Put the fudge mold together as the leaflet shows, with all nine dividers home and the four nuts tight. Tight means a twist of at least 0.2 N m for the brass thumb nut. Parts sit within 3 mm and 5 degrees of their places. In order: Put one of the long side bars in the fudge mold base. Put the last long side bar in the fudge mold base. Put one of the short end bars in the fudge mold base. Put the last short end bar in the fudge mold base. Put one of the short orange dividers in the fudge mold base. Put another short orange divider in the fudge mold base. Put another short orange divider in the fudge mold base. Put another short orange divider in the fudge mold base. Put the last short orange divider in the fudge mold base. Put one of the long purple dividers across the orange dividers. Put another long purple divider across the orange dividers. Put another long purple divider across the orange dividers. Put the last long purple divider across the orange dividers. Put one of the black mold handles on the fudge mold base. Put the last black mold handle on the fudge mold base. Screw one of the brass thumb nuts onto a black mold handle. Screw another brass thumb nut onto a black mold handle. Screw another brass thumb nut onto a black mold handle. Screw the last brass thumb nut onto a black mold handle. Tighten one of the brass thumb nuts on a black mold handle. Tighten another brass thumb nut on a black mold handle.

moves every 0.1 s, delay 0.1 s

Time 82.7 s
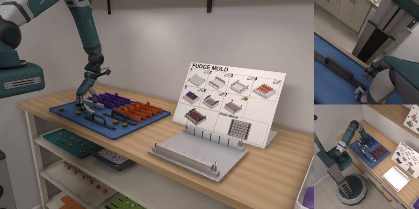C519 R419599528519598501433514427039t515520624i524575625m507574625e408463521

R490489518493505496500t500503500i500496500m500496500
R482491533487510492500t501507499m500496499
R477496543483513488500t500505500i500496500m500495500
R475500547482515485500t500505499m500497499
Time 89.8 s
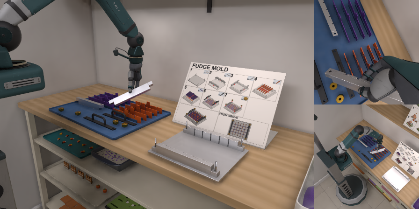C519 R471580527482580443526559576014t514533624i523561626m507563625e426457498

R523498477506527492500
R522497476507527492500
R520497474507527493500
R520498472507527493500
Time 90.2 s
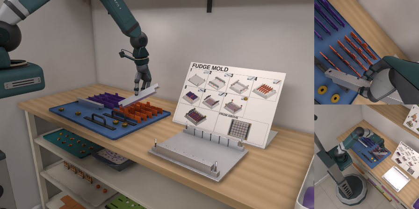C519 R481580517471588463564547561014t514533624i523561626m507563625e428453488

R520499471507527493500
R518499470508527493500
R517500470508527493500
R517501469508526493500
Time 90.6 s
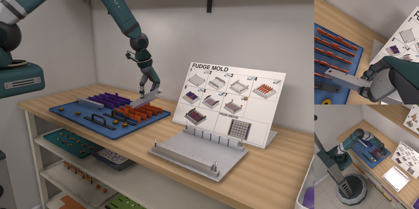C519 R489580506469594486587534535014t514533624i523561626m507563625e429451480

R517501467509526493500
R516501466509526493500
R515501465509526493500
R515501464510526492500
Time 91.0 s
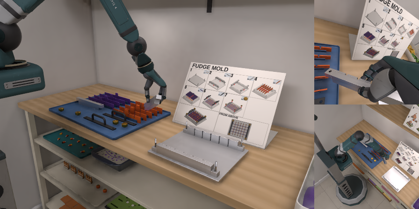C519 R496581494478597510597522503014t514533624i523561626m507563625e431451473

R515501464510526492500
R514502465511525492500
R514502465511524491500
R514502465512524490500
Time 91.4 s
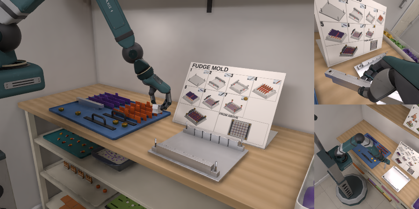C519 R503582481496595530594513469014t514533624i523561626m507562625e433452465

R514503465512524490500
R514506465513523491500
R512511469511520492500
R508515475509516493500
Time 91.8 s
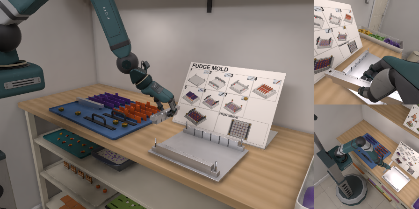C519 R510583468522587544580510441014t514533624i523561626m507562625e438457459

R504515485505509495500
R501514493
R500510498
R500506499500500500500
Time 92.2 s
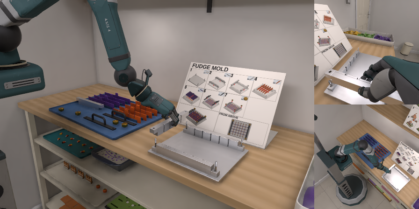C519 R512590463531583546574510433014t514533624i523561626m507562625e442463457

R500502499
hold
hold
hold
